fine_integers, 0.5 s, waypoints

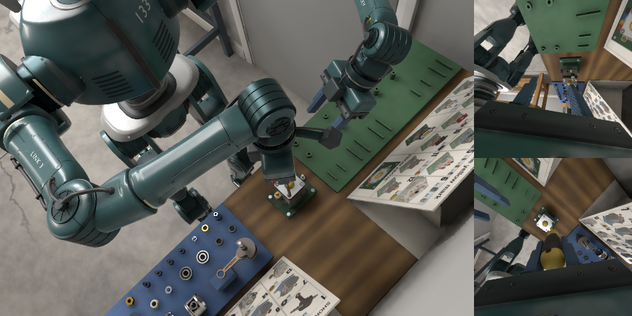R 461 50 241, 0 0 -100, 78 -63 0, 33. L 416 198 160, -22 -54 -81, 93 -38 0, 60. Base. Camera 692 -94 888, -42 14 -89, 66 72 -20
46099,4997,24115,28332,13496,13,3272,41625,19769,15997,22429,15036,-7250,5977,0,0,0

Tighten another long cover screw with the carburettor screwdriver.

46193,4585,23814,28358,13515,13,3,41651,19772,15982,22427,15037,-7253,5977,-12,9,1
